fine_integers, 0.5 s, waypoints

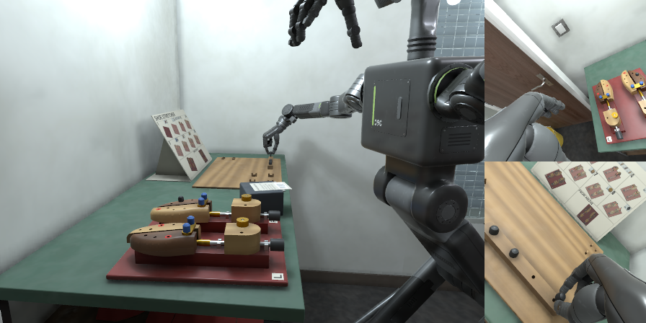R 191 -789 55, -1 1 -100, 100 0 -1, 3, tips 15 34 125, 16 60 126, 7 44 69, -10 40 61, -21 40 55. L 356 222 446, 0 0 -100, -100 -10 0, 96, tips 15 12 123, 21 -106 124, 4 -106 125, -13 -107 122, -28 -104 102. Base. Camera 589 769 361, -15 -96 -22, -99 16 0
19055,-78870,5497,-22145,-22170,3,260,1509,3424,12483,1553,5972,12573,664,4396,6884,-973,4039,6062,-2093,4018,5502,35574,22206,44597,23282,-21076,5,9600,1507,1198,12309,2110,-10567,12423,397,-10621,12529,-1254,-10690,12154,-2813,-10438,10221,0,0,0

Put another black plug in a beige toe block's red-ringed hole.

21590,-74702,14854,-22050,-22293,-20,0,1588,4252,12271,1651,5208,12354,668,4409,6515,-1065,4203,5761,-2122,4115,5288,35563,22265,44599,23273,-21066,7,9600,1503,1197,12309,2111,-10563,12425,396,-10616,12531,-1256,-10692,12153,-2814,-10435,10223,-1,-3,-1
